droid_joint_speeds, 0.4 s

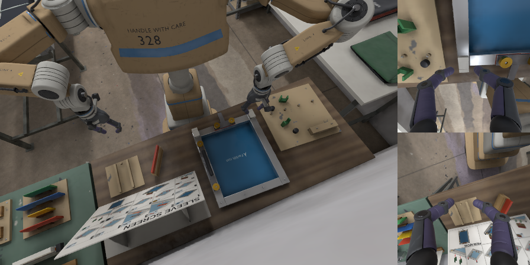R joints 93 54 -98 138 -85 -4 92, 263 -306 162, 0 0 -100, 15 99 0, 37, tips 0 -27 146, 0 26 146. L joints 86 47 -114 130 -71 -19 -92, 254 290 84, 0 0 -100, 13 -99 0, 38, tips 0 28 146, 0 -27 146. Torso joints 630. Base. Camera 653 24 836, -42 1 -91, 18 98 -7

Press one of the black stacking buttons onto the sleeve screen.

[-0.01, 0.02, 0.00, -0.03, 0.01, 0.00, -0.06, 0.71, 0.000, 0.000, 0.000, 0.000, 0.000, 0.000, 0.00, -0.03, 0.01, -0.02, -0.01, 0.02, 0.02, 0.70, 0.000, 0.000, 0.000, 0.000, 0.000, 0.000, 0.000, 0.084, -0.120, -0.166]
